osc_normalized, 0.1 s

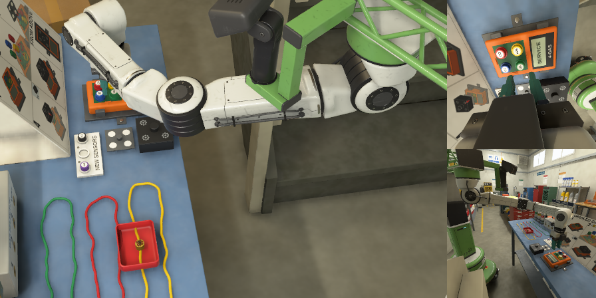R 886 233 88, 1 0 -100, -54 -84 -1, 32. Base. Camera -173 918 1417, 43 -45 -78, -68 -73 4

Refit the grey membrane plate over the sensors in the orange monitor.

[-0.109, 0.068, -0.002, 0.000, 0.000, 0.000, 0.31, 0.000, 0.000, 0.000]
